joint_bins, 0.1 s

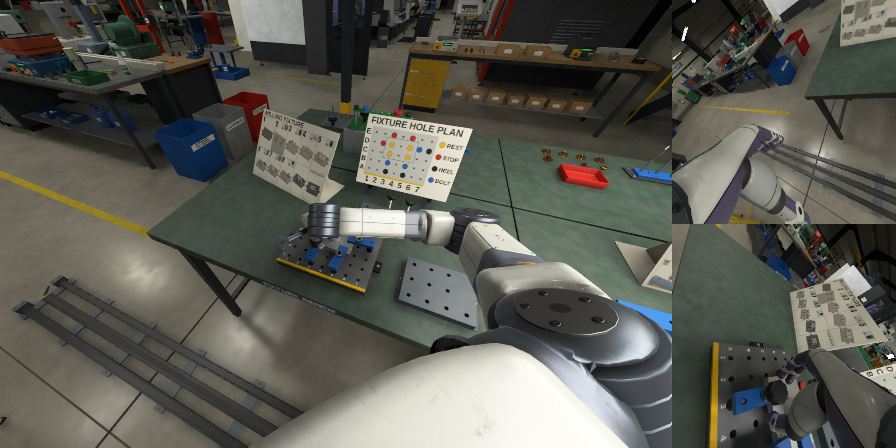R joints 50 44 -66 116 23 -86 61, 540 -189 962, 4 -17 -98, 100 -1 4, 47, tips 15 16 124, 24 78 126, 6 78 126, -10 40 61, -22 40 56. L joints -8 75 46 119 80 -94 18, 412 464 1216, 0 0 -100, -100 0 0, 96, tips 15 12 123, 21 -106 124, 4 -106 125, -13 -107 122, -28 -104 102. Torso joints 784. Base. Head -28 47. Camera 121 -37 1496, 61 -32 -73, -47 -88 0

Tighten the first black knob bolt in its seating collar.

129 131 132 130 137 132 124 123 128 128 128 128 128 128 128 128 128 128 128 129 128 128 128 128 128 128 128 128 128 128 255 128 128 128 128 128 128 128 128 128 128 128 128 128 128 128 128 128 128 128 128 128
